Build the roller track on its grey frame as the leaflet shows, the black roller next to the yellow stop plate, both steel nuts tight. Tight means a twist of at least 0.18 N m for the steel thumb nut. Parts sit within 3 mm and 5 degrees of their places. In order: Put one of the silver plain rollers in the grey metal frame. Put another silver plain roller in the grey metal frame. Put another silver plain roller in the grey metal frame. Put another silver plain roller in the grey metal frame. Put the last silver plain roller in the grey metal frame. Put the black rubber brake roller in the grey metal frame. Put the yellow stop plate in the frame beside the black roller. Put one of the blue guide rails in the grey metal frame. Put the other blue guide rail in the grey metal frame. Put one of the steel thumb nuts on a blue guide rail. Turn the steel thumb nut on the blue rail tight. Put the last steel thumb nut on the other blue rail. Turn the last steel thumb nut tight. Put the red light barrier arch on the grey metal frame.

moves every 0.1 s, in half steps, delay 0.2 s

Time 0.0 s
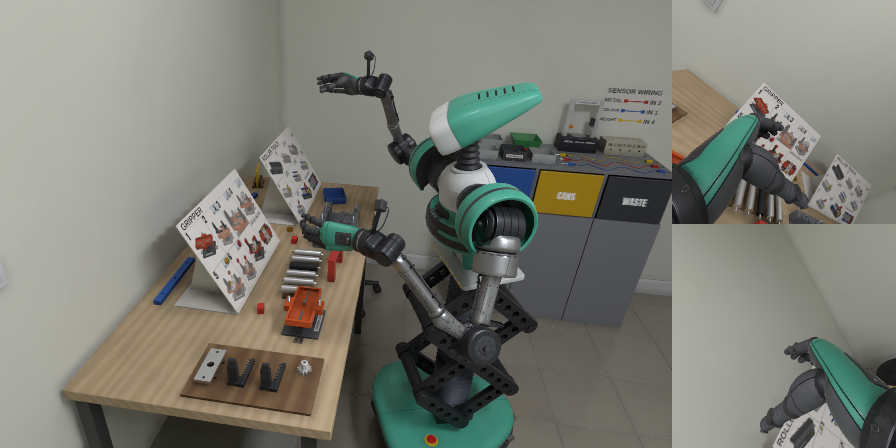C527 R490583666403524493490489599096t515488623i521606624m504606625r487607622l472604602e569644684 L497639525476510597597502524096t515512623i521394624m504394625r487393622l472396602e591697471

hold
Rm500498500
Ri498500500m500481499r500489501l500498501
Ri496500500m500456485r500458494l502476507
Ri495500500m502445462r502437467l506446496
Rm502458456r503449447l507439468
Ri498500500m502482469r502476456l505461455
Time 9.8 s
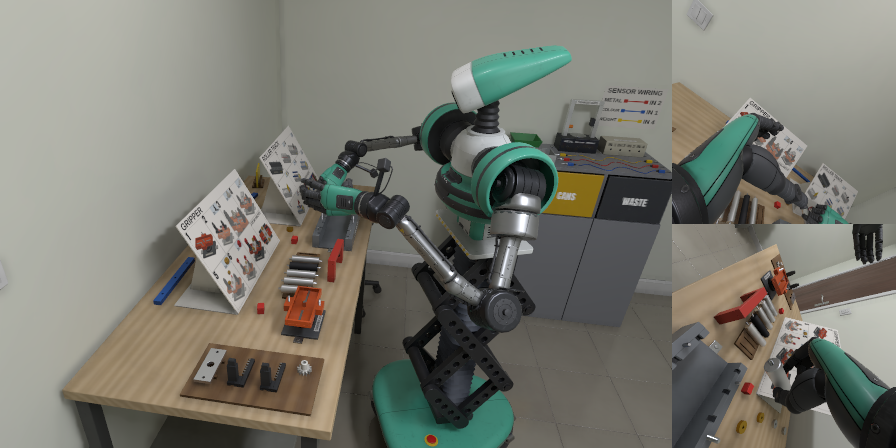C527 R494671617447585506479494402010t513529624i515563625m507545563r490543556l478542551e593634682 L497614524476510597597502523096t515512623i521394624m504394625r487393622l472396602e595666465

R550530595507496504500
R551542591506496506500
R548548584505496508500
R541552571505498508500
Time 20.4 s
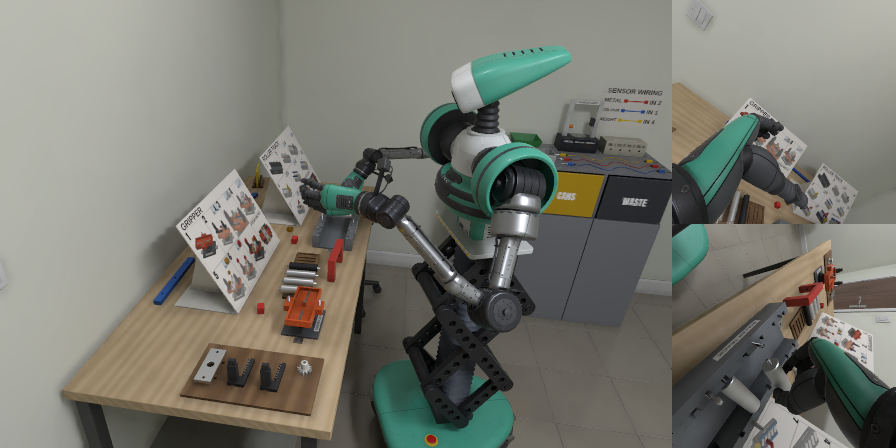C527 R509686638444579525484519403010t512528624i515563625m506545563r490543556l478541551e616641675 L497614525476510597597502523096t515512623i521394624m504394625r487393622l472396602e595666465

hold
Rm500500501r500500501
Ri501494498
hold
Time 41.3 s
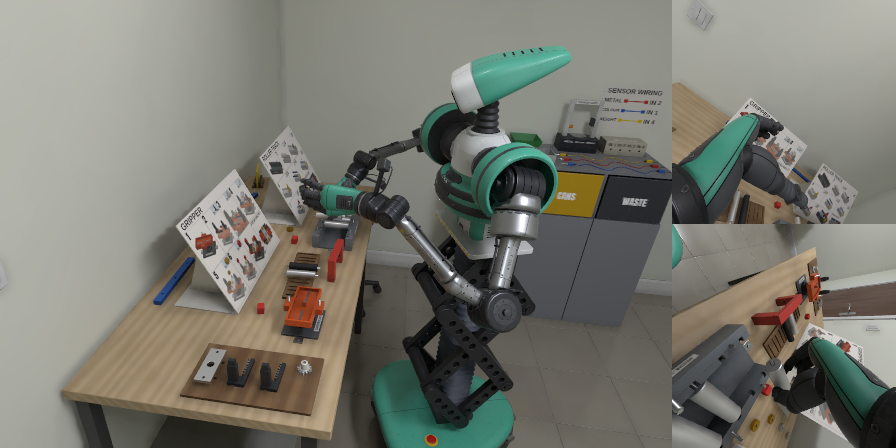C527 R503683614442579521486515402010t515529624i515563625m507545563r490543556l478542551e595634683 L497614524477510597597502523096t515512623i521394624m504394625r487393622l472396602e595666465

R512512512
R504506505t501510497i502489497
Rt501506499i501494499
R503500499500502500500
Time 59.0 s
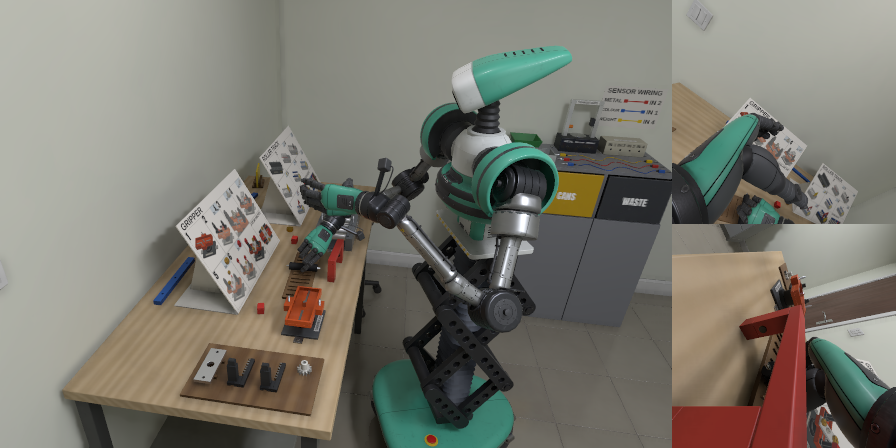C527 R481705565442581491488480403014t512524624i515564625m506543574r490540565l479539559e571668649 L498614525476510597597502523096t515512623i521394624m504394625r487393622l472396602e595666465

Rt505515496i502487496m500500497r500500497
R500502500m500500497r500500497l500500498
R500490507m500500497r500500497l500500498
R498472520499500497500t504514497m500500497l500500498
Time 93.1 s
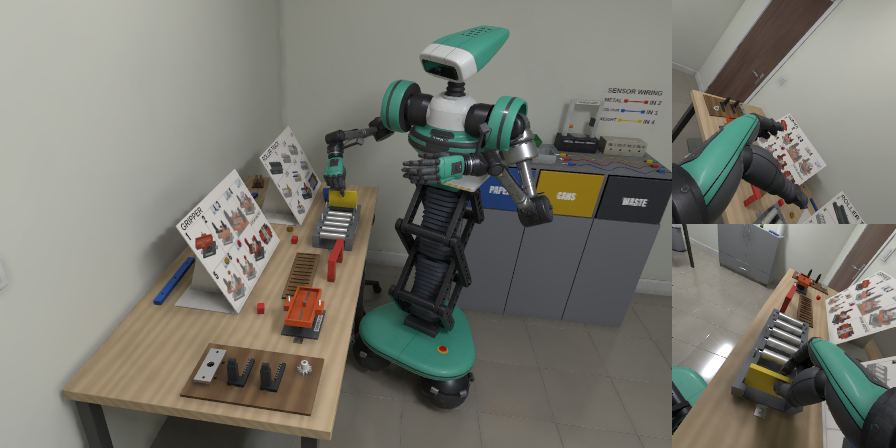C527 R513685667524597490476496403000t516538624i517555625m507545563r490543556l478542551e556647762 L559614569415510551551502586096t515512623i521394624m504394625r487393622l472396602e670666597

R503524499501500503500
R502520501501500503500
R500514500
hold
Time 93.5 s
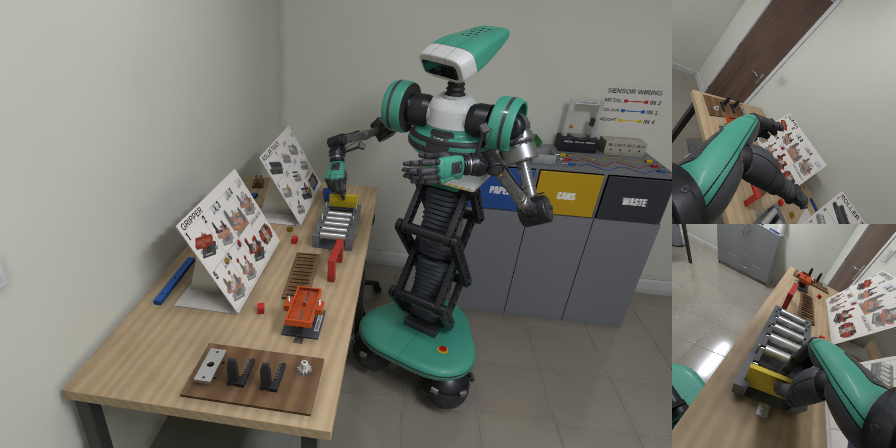C527 R513690667521597491476496403000t516537624i517555625m507545563r490543556l478542551e558648762 L559614569415510551551502586096t515512623i521394624m504394625r487393622l472396602e670666597

R500502500
hold
hold
Rt503516494
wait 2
R500502500t501508497i501492497
Rt499500500i500499500
Rt500499500i500501500
Rt500499500i500502500
Rt500498500i500502500
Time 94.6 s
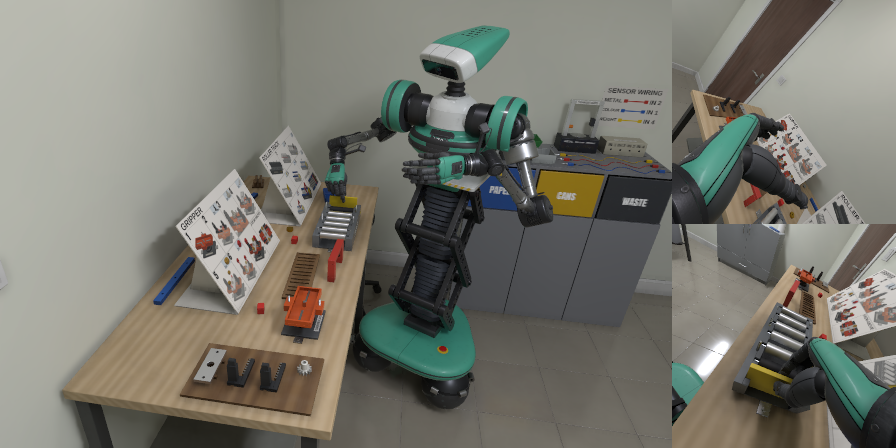C527 R513691667520597490476495403000t516536624i517556626m507545563r490543556l478542551e558648762 L559614569415510551551502586096t515512623i521394624m504394625r487393622l472396602e670666597

Rt500497500i499503500
Rt500493500i499507500m500499504r500500503l500498503
Ri499507500r500499503
Rm500499508r500498507l501498506
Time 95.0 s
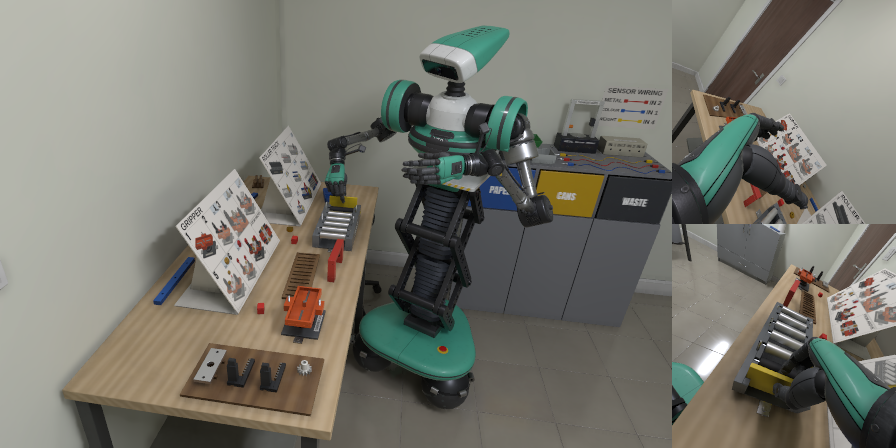C527 R513691667521597490476496403005t516532624i516560625m507544564r490542556l478542551e558648762 L559614569415510551551502586096t515512623i521394624m504394625r487393622l472396602e670666597

Rr500499504l500500504
R500492500i499501500m500501504r500499503l501500502
R498480499499498497500m500500502r500500502l500500502
R489466498499498495500t499496500i499504500m499500502r500500502
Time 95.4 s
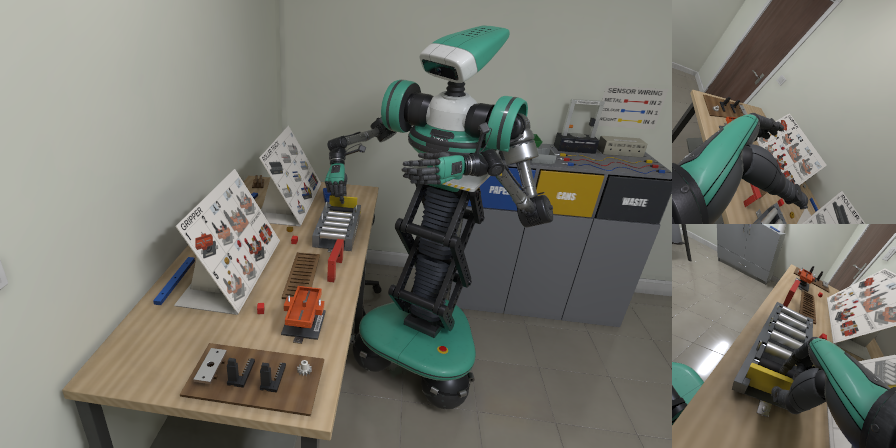C527 R513691667520597490476496403011t516528624i516565625m507543571r490541562l478540557e558648762 L559614569415510551551502586096t515512623i521394624m504394625r487393622l472396602e670666597

R475454495498496492500i500504500r500500502
R458444492t500495500i500505500m500500502r500500502l500500501
R446438489t500496500i500504500
R443442490501502503500i500503500m500500501r500500502l501500501
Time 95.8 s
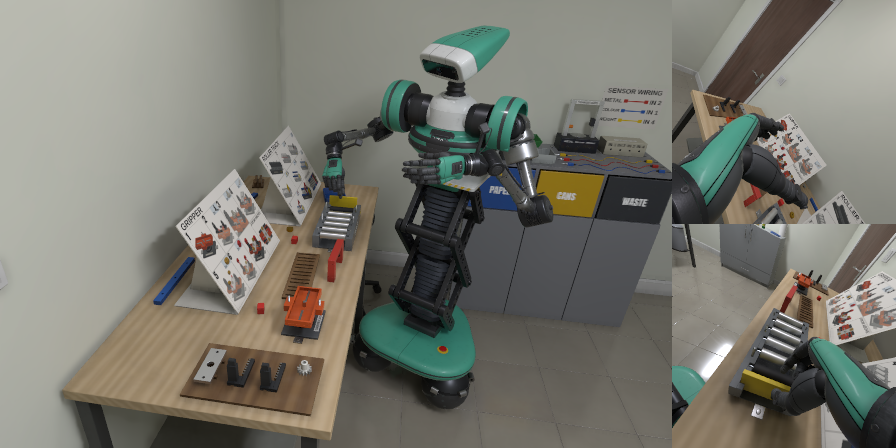C527 R509682666524596490478496403017t515524624i515569625m506543573r490541565l478540558e551648761 L559614569415510551551502586096t515512623i521394624m504394625r487393622l472396602e670666597

R452452490502504508500
R467468492502504508500
R486484496l500499501
hold
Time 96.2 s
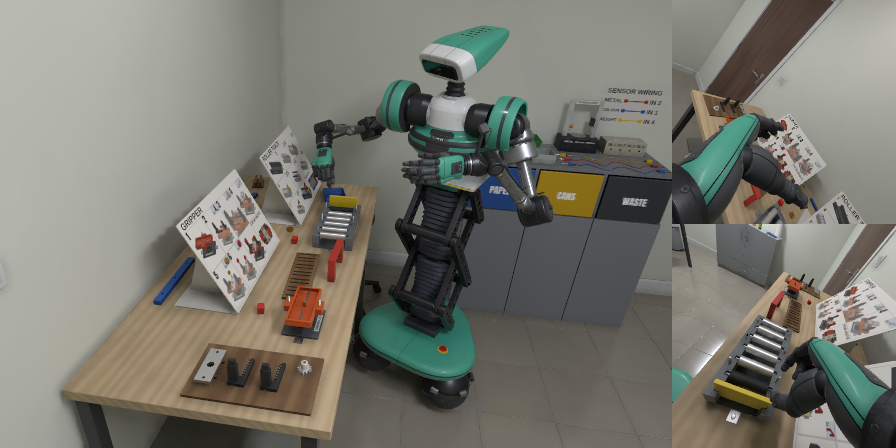C527 R499673664521597491476496403021t515522624i515572625m506543574r490541566l479540559e541647758 L559614569415510551551502586096t515512623i521394624m504394625r487393622l472396602e670666597

hold
R500500500
hold
B502501501
B505502501
B510503502
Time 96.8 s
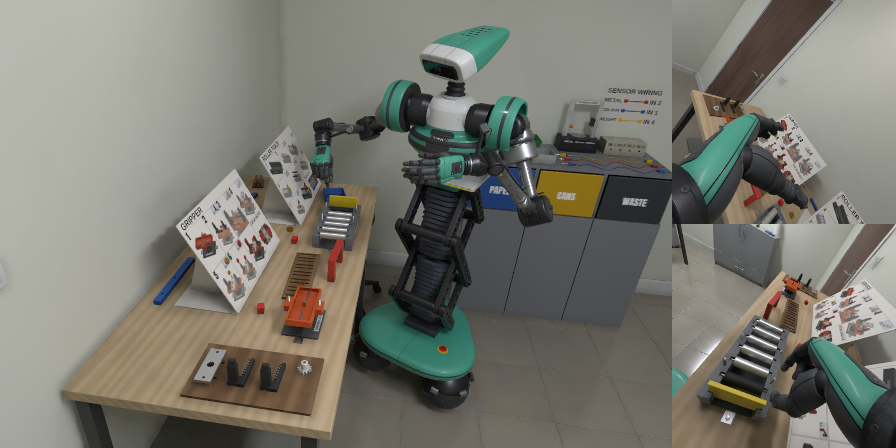C527 R499672664520597491476496403021t515522624i515572625m506543574r490541566l479539560e540647758 L559614569415510551551502586096t515512623i521394624m504394625r487393622l472396602e670666597

B514505503
B519507505
B523508506
B527509507
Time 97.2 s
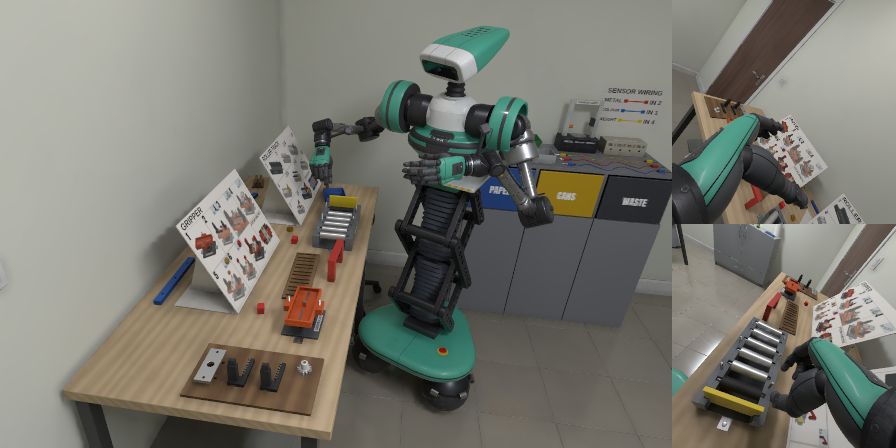C527 R498672659520597490477495403021t515522624i515572625m506543574r490541566l479539560e538647752 L559614565414510550551502586096t515512623i521394624m504394625r487393622l472396602e669666592

B530510507
B534512508
B537513509
B540515510
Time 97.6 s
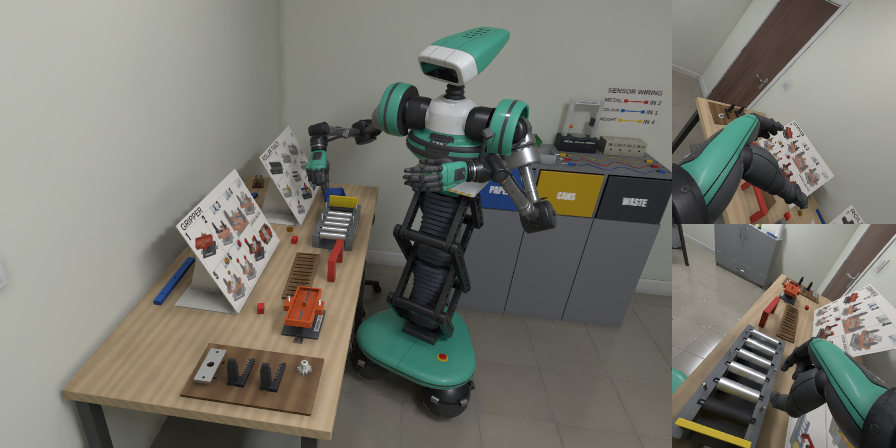C527 R495672646521597491478495402021t515522624i515572625m506543574r490541566l479539560e533647739 L557614553413510549549502587096t515512623i521394624m504394625r487393622l472396602e667666582

B543515510
B546516511
B547517512
B549518512
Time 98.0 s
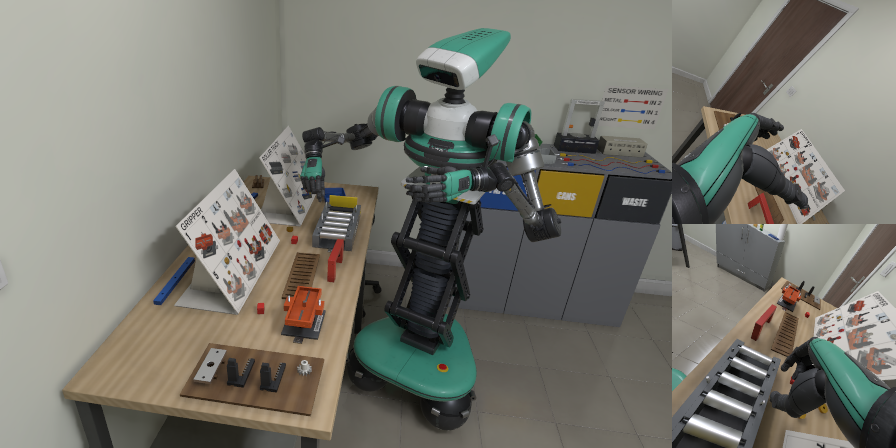C527 R491672626521597492481495402021t515522624i515572625m506543574r490541566l479539560e526647719 L556614534412510546547502588096t515512623i521394624m504394625r487393622l472396602e665666566

B550518512
B552518513
B552519513
B553519513
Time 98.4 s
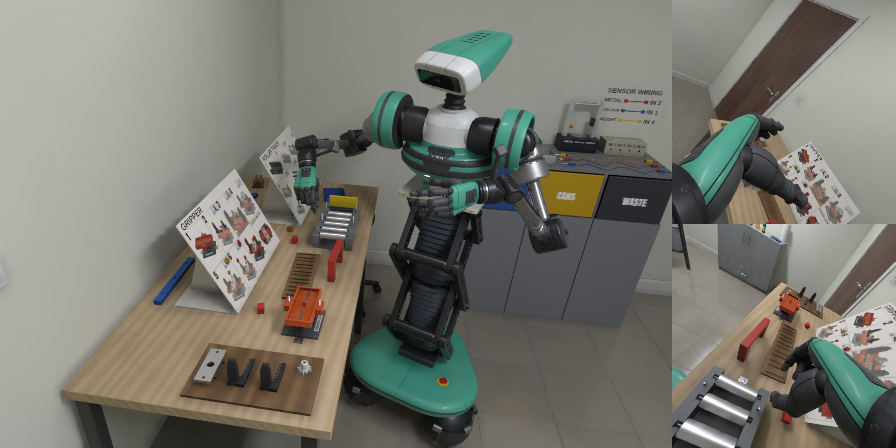C527 R487672602521597492484496401021t515522624i515572625m506543574r490541566l479539560e519647696 L555614512410510543544502590096t515512623i521394624m504394625r487393622l472396602e663666548

B552519513
B552518513
B551518512
B550518512
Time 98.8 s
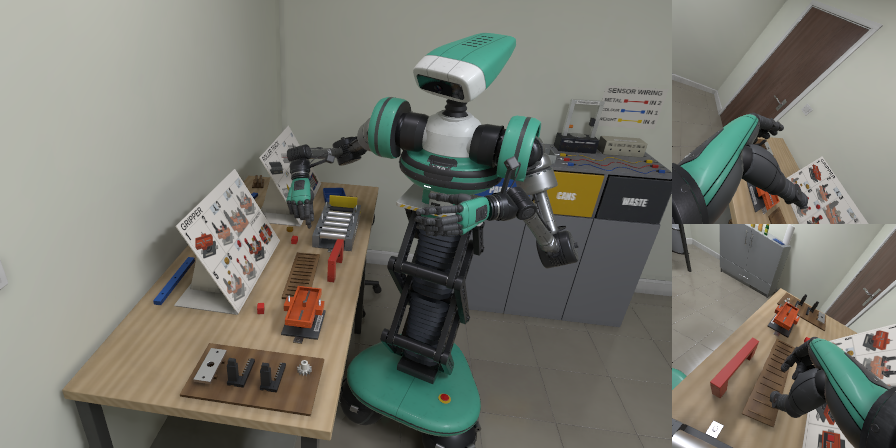C527 R484672576521597493488496401021t515522624i515572625m506543574r490541566l479539560e513647671 L555614489409510540540502591096t515512623i521394624m504394625r487393622l472396602e662666528

B549518512
B547517512
B545516511
B542515510
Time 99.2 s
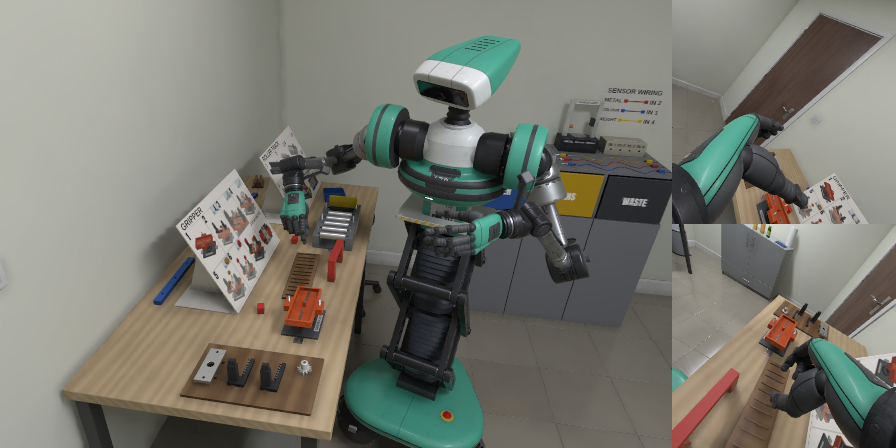C527 R482672551522597494491496400021t515522624i515572625m506543574r490541566l479539560e507647648 L556614467408510537537502593096t515512623i521394624m504394625r487393622l472396602e661666510

B539514509
B536512509
B533511508
B529510507
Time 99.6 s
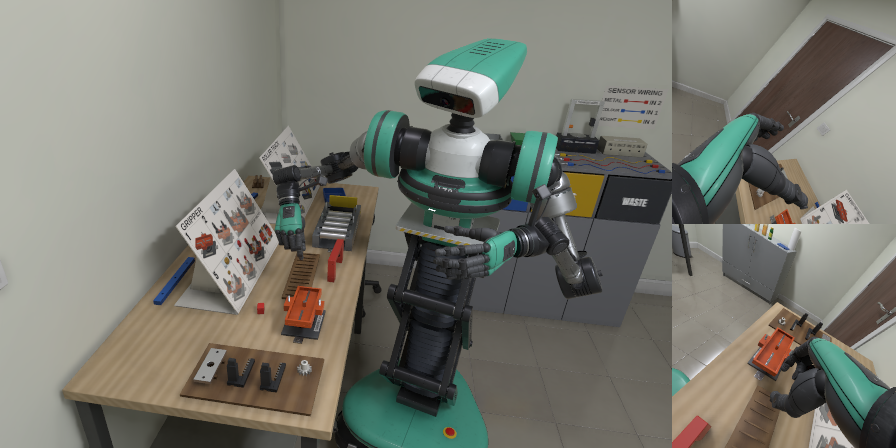C527 R480672530522597495494496400021t515522624i515572625m506543574r490541566l479539560e503647629 L557614448407510534535502594096t515512623i521394624m504394625r487393622l472396602e661666495

B525509506
B521508505
B517506504
B513505503
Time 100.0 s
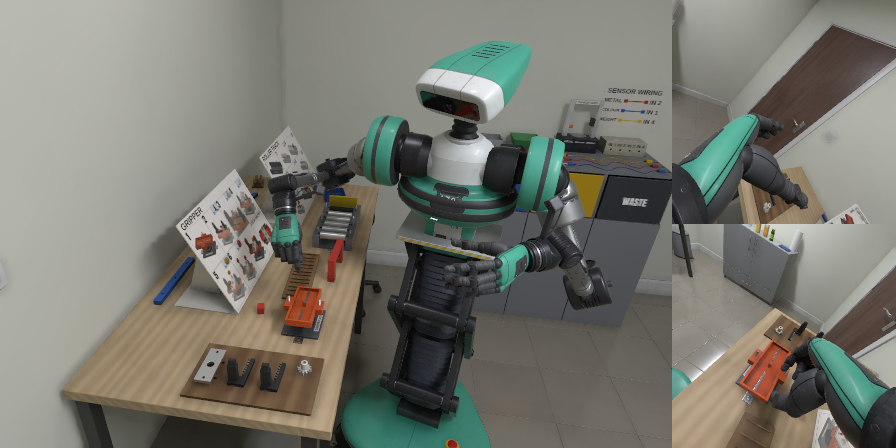C527 R480672516522597495496496400021t515522624i515572625m506543574r490541566l479539560e501647616 L558614436406510533533502594096t515512623i521394624m504394625r487393622l472396602e661666485

B509503503
hold
hold
hold
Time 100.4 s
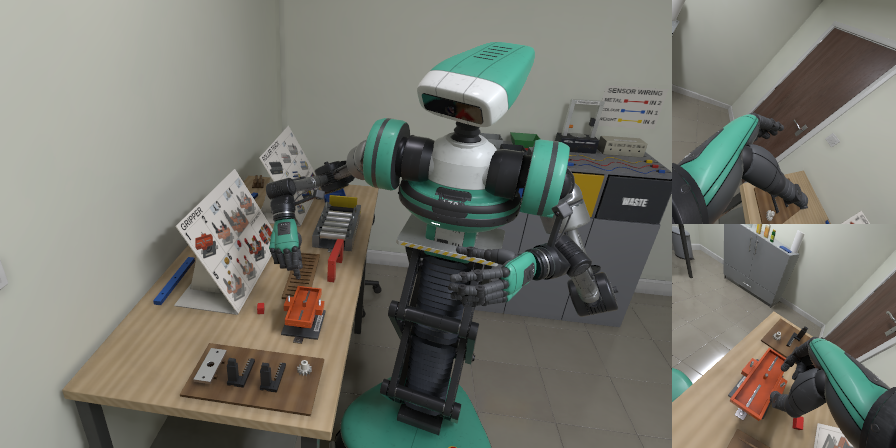C527 R480672510522597495497496400021t515522624i515572625m506543574r490541566l479539560e500647611 L558614430406510532532502595096t515512623i521394624m504394625r487393622l472396602e661666482

hold
hold
hold
R488488512507504504500
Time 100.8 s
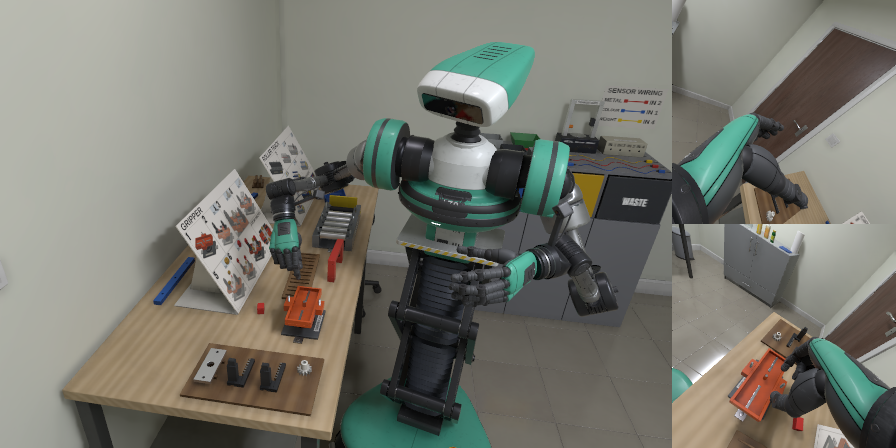C527 R480672511522597495497495400021t515522624i515572625m506543574r490541566l479539560e500647612 L559614431406510532532502595096t515512623i521394624m504394625r487393622l472396602e661666482

R473474530514508508500
R455458548521514512500
R445450558526518515500
R438444565528520519500
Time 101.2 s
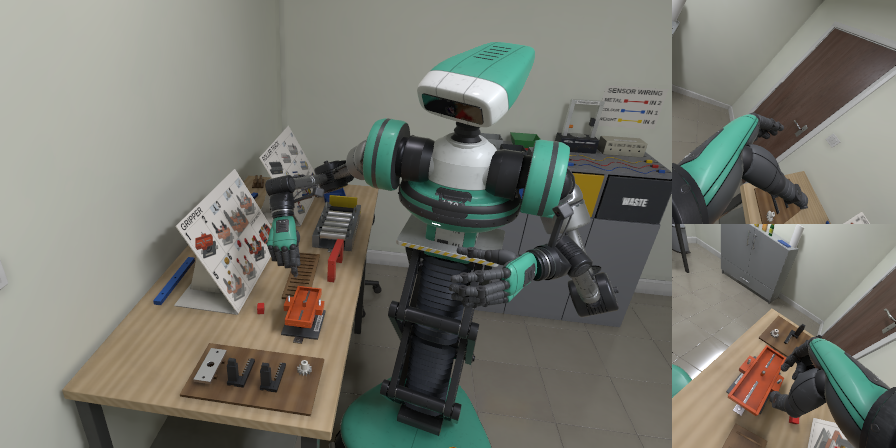C527 R476669515518598500493501400021t515522624i515572625m506543574r490541566l479539560e499645612 L559614431406510532532502595096t515512623i521394624m504394625r487393622l472396602e661666482

R436442572530522520500
R437442574527522521500
R438442577526524523500
R440444578523526523500
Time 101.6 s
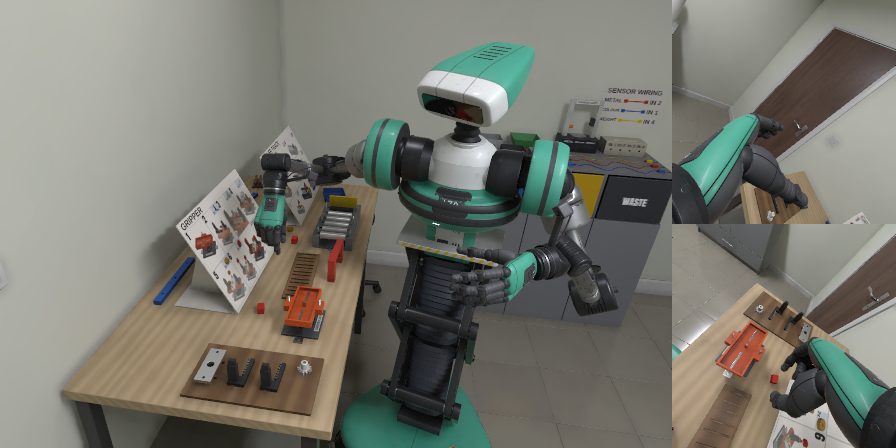C527 R463658528507598516478517404021t515522624i515572625m506543574r490541566l479539560e496640613 L558614431406510532532502595096t515512623i521394624m504394625r487393622l472396602e661666482

R440446581522528522500e497476512
R441448584520528521500
R443448585519528523500
R445452588515530521500
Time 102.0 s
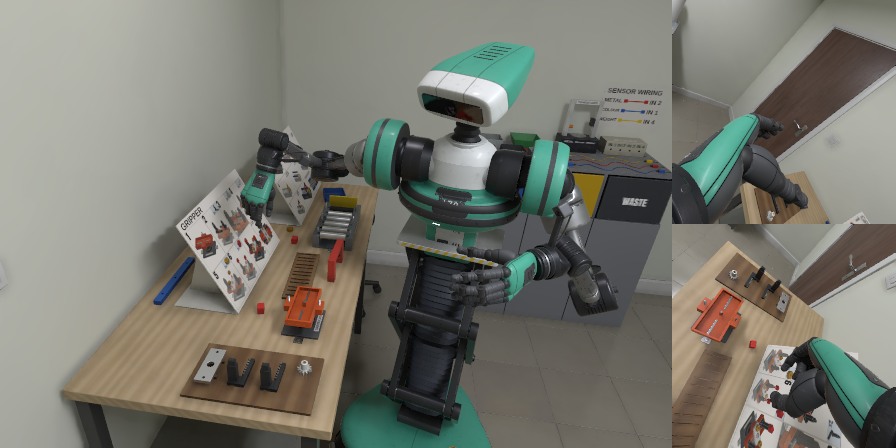C527 R451647544496595530458525413021t515522624i515572625m506543574r490541566l479539560e496636615 L559614431406510532532502595096t515512623i521394624m504394625r487393622l472396602e661666482

R446454591514534520500
R446456594512536519500
R450460596510536518500
R452464600507538516500e515490514
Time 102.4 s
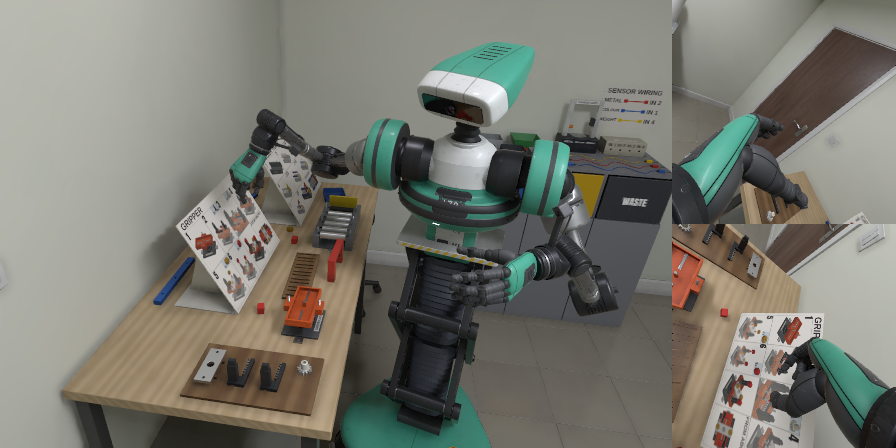C527 R439637562490591540437525427021t515522624i515572625m506543574r490541566l479539560e497635617 L559614431406510532532502595096t515512623i521394624m504394625r487393622l472396602e661666482

R454468601505542515500e518490517
R456474604503544514500
R459480608502546513500
R461488612501548510500
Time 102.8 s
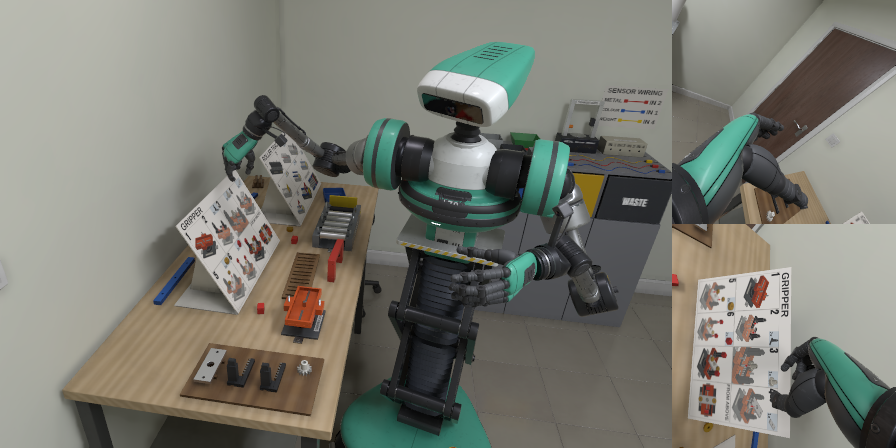C527 R430630581493589545417520447021t515522624i515572625m506543574r490541566l479539560e500633620 L559614431406510532532502595096t515512623i521394624m504394625r487393622l472396602e661666482

R463496613500550507500
R466506612497552505500
R468514612495552504500
R474524603497550501500e493510491
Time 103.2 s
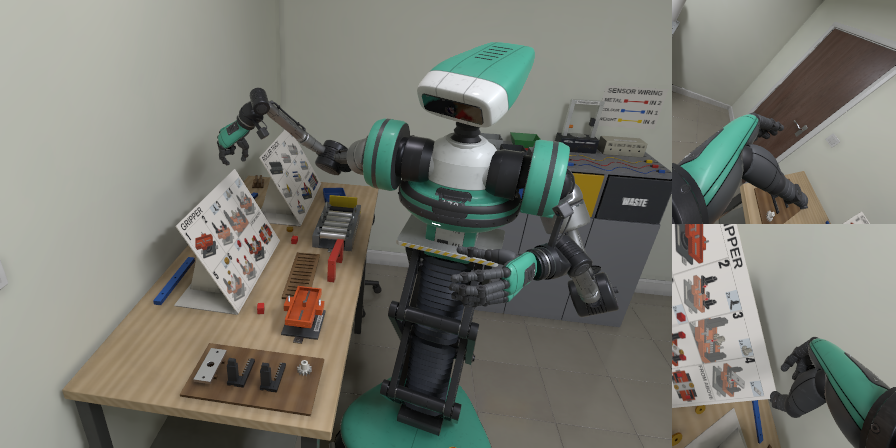C527 R422628603503589545404515477021t515522624i515572625m506543574r490541566l479539560e501632621 L559614431406510532532502595096t515512623i521394624m504394625r487393622l472396602e661666482

R479530590497542498500
R485524563498530499500
R491514539500518500500
R495506516
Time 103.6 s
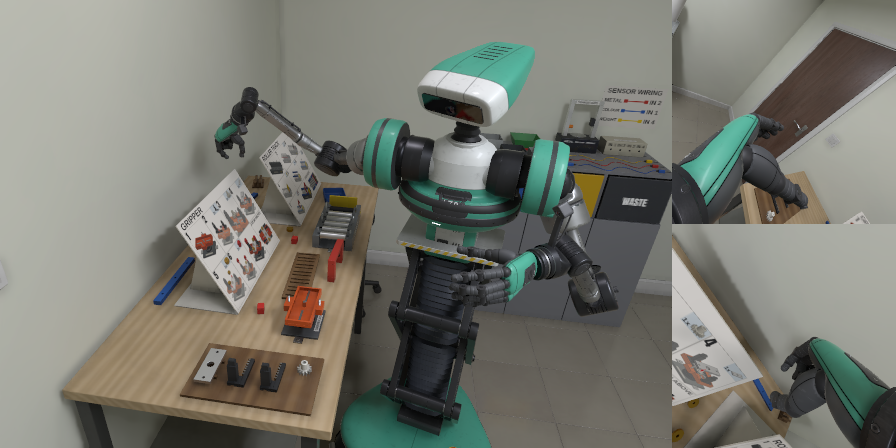C527 R418633622517591539401515508021t515522624i515572625m506543574r490541566l479539560e500633620 L559614431406510532532502595096t515512623i521394624m504394625r487393622l472396602e661666482

hold
hold
R500500500500500500500
hold
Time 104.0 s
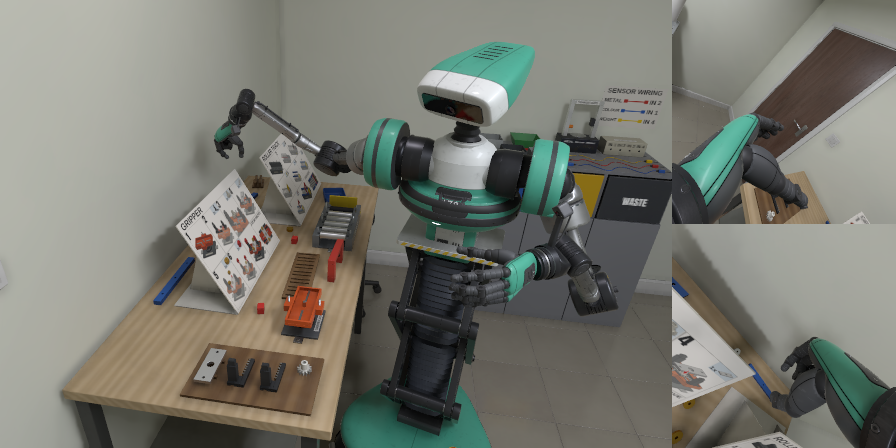C527 R417634625519591538402515513021t515522624i515572625m506543574r490541566l479539560e500633620 L559614431406510532532502595096t515512623i521394624m504394625r487393622l472396602e661666482

R498506511499506497500
R494518529500512496500
R489534554499522490500
R484552577499532486500e474500485
R484568589500540484500e466496482
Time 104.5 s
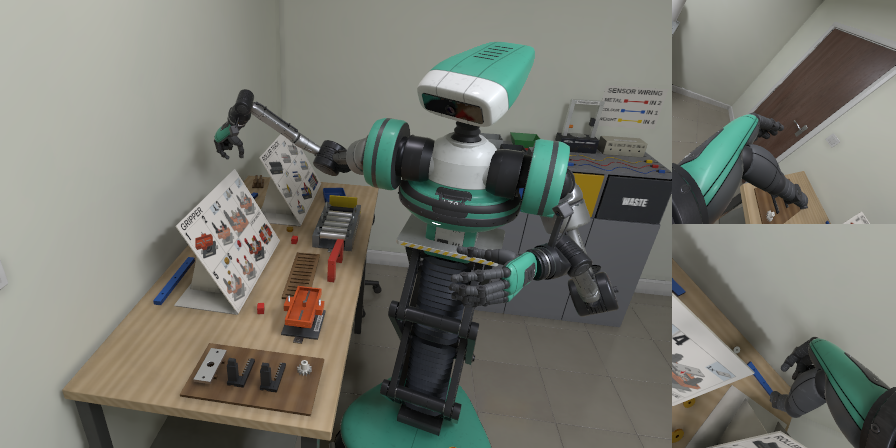C527 R416636629523590537403517518021t515522624i515572625m506543574r490541566l479539560e499632619 L559614431406510532532502595096t515512623i521394624m504394625r487393622l472396602e661666482

R486578590503542483500e470490484
R492582588506538485500e469494482
R498584585508534486500e470500475
R503590581511526490500e473502479
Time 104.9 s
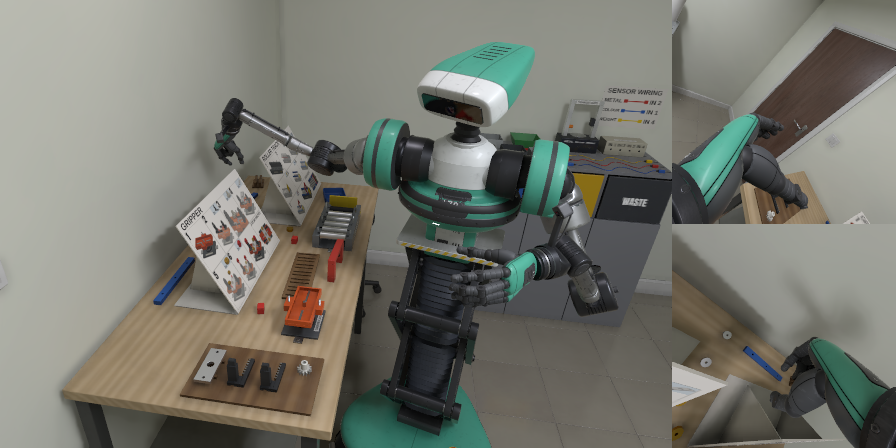C527 R414650646542586528414528543021t515522624i515572625m506543574r490541566l479539560e492631616 L558614431406510532532502595096t515512623i521394624m504394625r487393622l472396602e661666482

R505592578515518490500
R504594575520508491500
R502594571525498494500
R496594565529486499500
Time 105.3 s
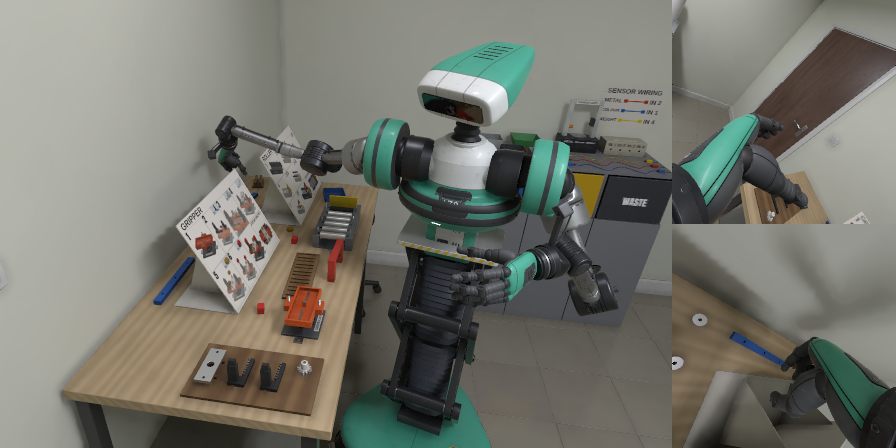C527 R414668662553580526425531559021t515522624i515572625m506543574r490541566l479539560e487630611 L559614431406510532532502595096t515512623i521394624m504394625r487393622l472396602e661666482

R490592557533472503500
R485586549534462509500
R484580539537456513500
R485566529533456515500
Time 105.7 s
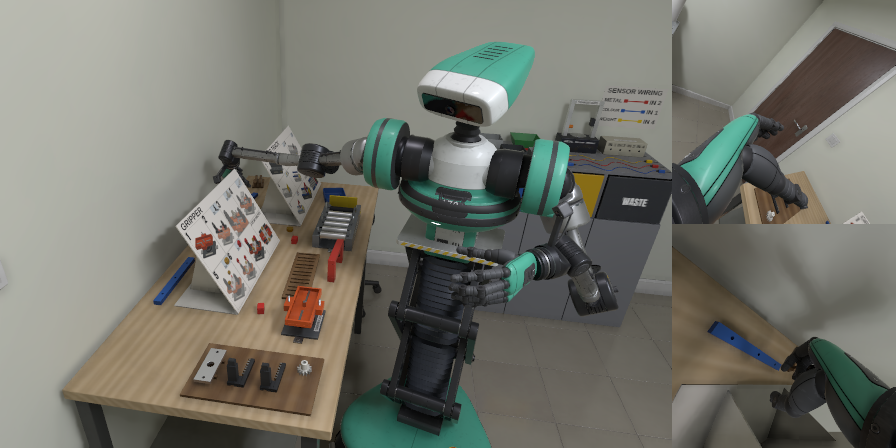C527 R413685675550573547419520556021t515522624i515572625m506543574r490541566l479539560e488635610 L558614431406510532532502595096t515512623i521394624m504394625r487393622l472396602e661666482

R488550516527462514500
R491532507519472511500
R495516501509484508500
R498506499
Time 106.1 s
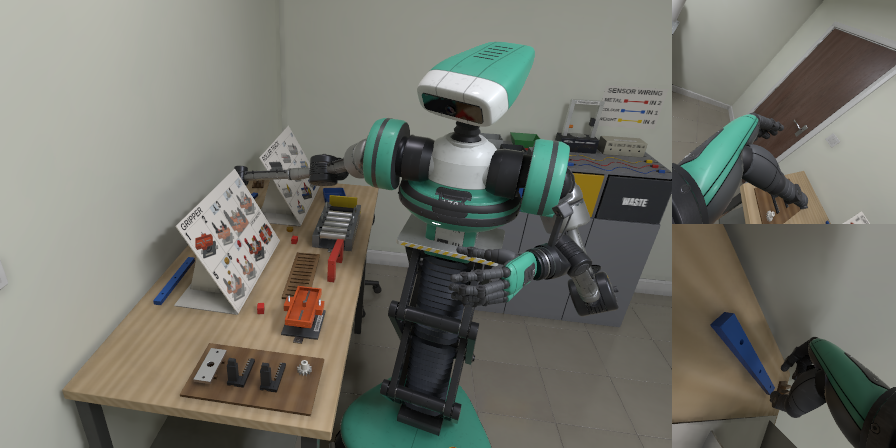C527 R410697682529564572406503535021t515522624i515572625m506543574r490541566l479539560e496643612 L559614431406510532532502595096t515512623i521394624m504394625r487393622l472396602e661666482

hold
R500500500500498500500
hold
hold
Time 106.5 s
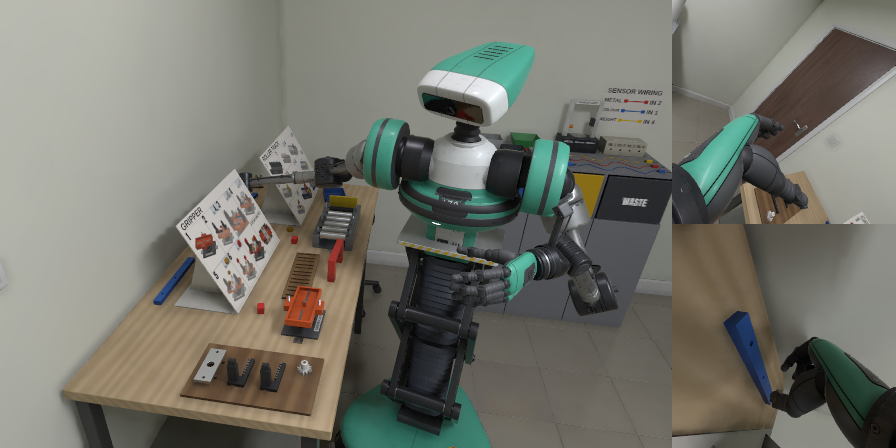C527 R409698681524562574405500531021t515522624i515572625m506543574r490541566l479539560e498643613 L559614431406510532532502595096t515512623i521394624m504394625r487393622l472396602e661666482

hold
R503508499
R503516499
R503524499
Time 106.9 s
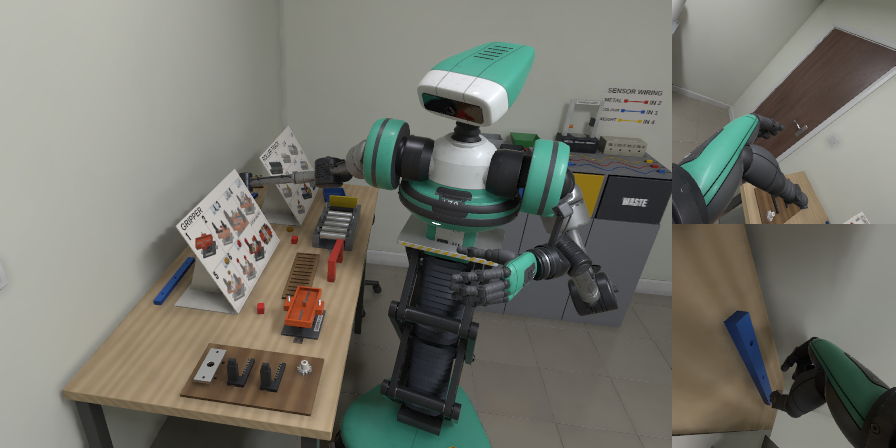C527 R409699682523562575405500530021t515522624i515572625m506543574r490541566l479539560e498643613 L559614431406510532532502595096t515512623i521394624m504394625r487393622l472396602e661666482

R501528498
R501530498500498500500
R499528497
R498522499
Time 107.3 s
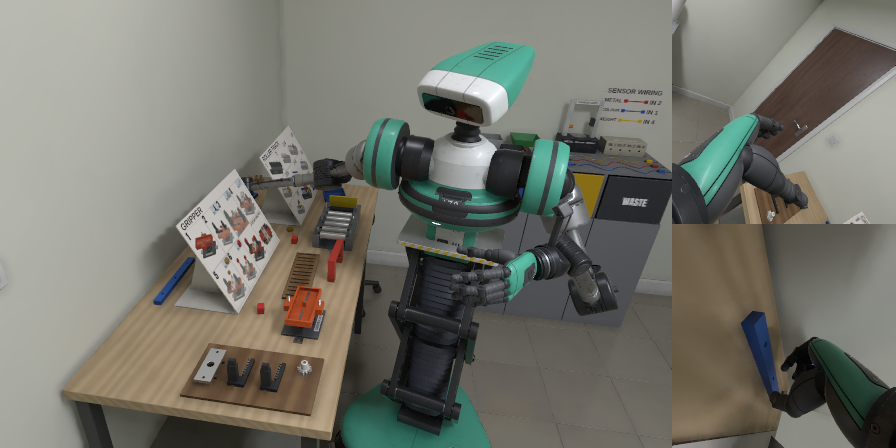C527 R409704682523562575405500530021t515522624i515572625m506543574r490541566l479539560e496645611 L558614431406510532532502595096t515512623i521394624m504394625r487393622l472396602e661666482

R500518500
hold
hold
hold
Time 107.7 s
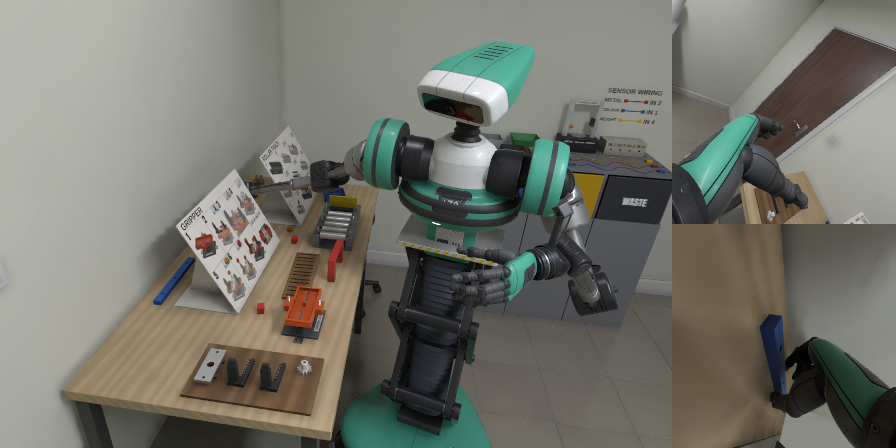C527 R409707681523562575404500529021t515522624i515572625m506543574r490541566l479539560e494645609 L559614431406510532532502595096t515512623i521394624m504394625r487393622l472396602e661666482

Rt500502500i500497500
Rt501508500i501491500
Rt501506500i501493500
R502504501t501507499i501491498m500500499r500500499l500500499
Rt502513497i503484496m500500497r500500497l501500497
